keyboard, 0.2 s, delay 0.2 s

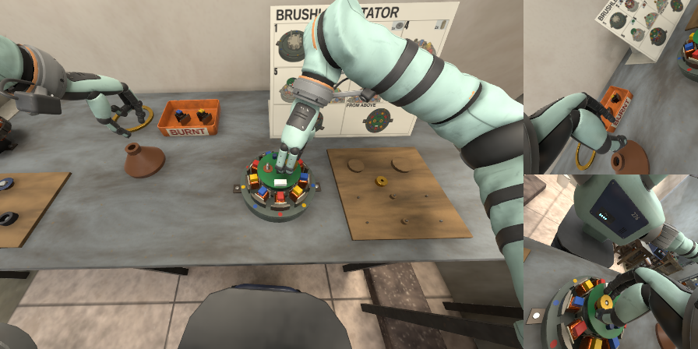R 56 283 211, -1 100 0, -58 0 -81, 24, tips 13 21 105, 20 58 105, 6 57 105. L -252 229 265, 0 100 0, -32 0 -95, 16, tips 13 -19 104, 13 -59 105, 6 -36 62. Base. Head 3 41. Camera 1231, -1 84 54, 100 2 0

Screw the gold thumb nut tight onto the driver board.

R> r1 e2 x3 thumb 0 -3 0 index 0 -2 0 middle 0 3 0
